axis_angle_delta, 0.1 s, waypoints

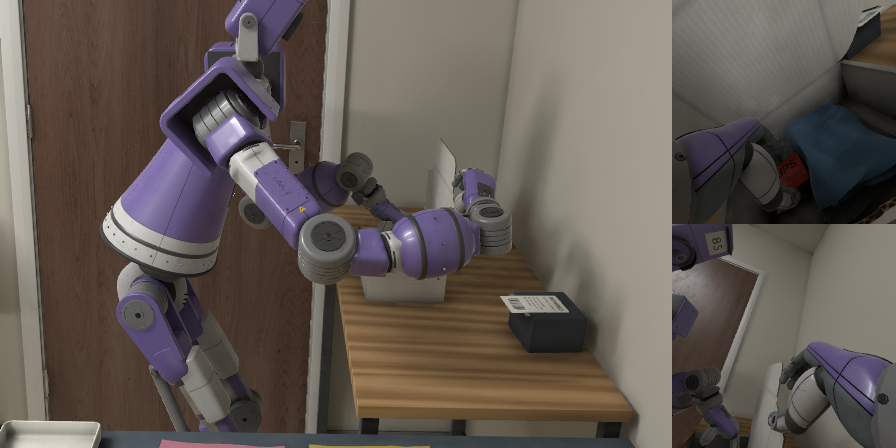R 491 -113 254, -23 83 -51, 26 55 79, 42, tips 15 18 124, 21 75 125, 4 75 125, -12 76 121. L 405 111 33, 0 0 -100, -100 -6 0, 39, tips 15 -18 124, 21 -72 125, 4 -72 125, -13 -72 121. Base. Camera 222 -1705 748, 2 94 -33, 100 0 6

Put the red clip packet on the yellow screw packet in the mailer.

right position: 0.1 0.1 0.1; rotation: -0.48 -0.79 0.38 0.4; gripper: 4.2; thumb: 0.0 0.0 0.0; index: 0.0 0.0 0.0; middle: 0.0 0.0 0.0; ring: 0.0 0.0 0.0
left position: 0.0 -0.2 0.0; rotation: 0.56 -0.78 0.28 0.3; gripper: 2.5; thumb: 0.0 -1.8 -0.3; index: 0.1 1.0 -0.2; middle: 0.0 0.5 -0.1; ring: 0.0 0.2 0.0
base: 0.0 0.0 0.0
